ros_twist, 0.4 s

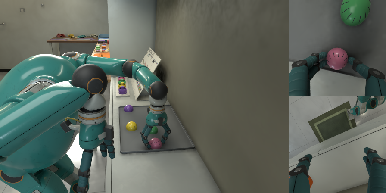R 250 -480 168, 0 0 -100, 36 93 0, 126, tips 0 -75 146, 12 74 147, -12 74 147. L 465 -165 21, 0 0 -100, 98 21 0, 52, tips 0 35 145, 12 -34 146, -12 -35 146. Base. Camera 301 -908 543, 14 91 -38, 99 -14 2

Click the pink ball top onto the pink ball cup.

right_twist: {linear: {x: 0.000, y: 0.000, z: 0.000}, angular: {x: 0.00, y: 0.00, z: 0.00}}
right_gripper: {position: 0.126}
right_thumb: {thumb_x: 0.000, thumb_y: 0.000, thumb_z: 0.000}
right_index: {index_x: 0.000, index_y: 0.000, index_z: 0.000}
right_middle: {middle_x: 0.000, middle_y: 0.000, middle_z: 0.000}
left_twist: {linear: {x: 0.003, y: 0.001, z: -0.003}, angular: {x: 0.00, y: 0.00, z: 0.00}}
left_gripper: {position: 0.033}
left_thumb: {thumb_x: 0.000, thumb_y: -0.028, thumb_z: -0.006}
left_index: {index_x: 0.000, index_y: 0.019, index_z: -0.003}
left_middle: {middle_x: 0.000, middle_y: 0.020, middle_z: -0.003}
cmd_vel: {linear: {x: 0.000, y: 0.000}, angular: {z: 0.000}}
